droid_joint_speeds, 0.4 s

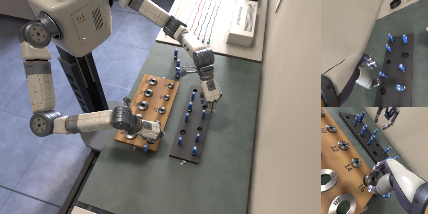R joints 36 35 -37 97 53 -69 -7, 577 -157 52, 0 0 -100, 73 68 0, 38, tips 15 20 124, 24 73 125, 5 72 125, -10 43 56, -22 42 51. L joints 58 19 -48 73 47 -69 7, 696 86 117, -1 0 -100, -87 49 1, 37, tips 15 -21 124, 23 -73 125, 6 -73 125, -10 -40 66, -21 -39 60. Torso joints 779. Camera 921 -539 1009, -35 46 -82, 80 61 0

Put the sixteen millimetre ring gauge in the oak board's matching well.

[-0.02, -0.01, 0.00, 0.01, -0.06, 0.01, 0.09, 0.76, 0.000, 0.000, 0.000, 0.000, 0.000, 0.000, 0.000, 0.000, 0.000, 0.000, 0.000, 0.000, 0.000, 0.000, 0.000, 0.00, -0.03, -0.01, -0.05, -0.02, 0.03, 0.00, 0.61, 0.000, 0.000, 0.000, 0.000, 0.000, 0.000, 0.000, 0.000, 0.000, 0.000, 0.000, 0.000, 0.000, 0.000, 0.000, 0.000]
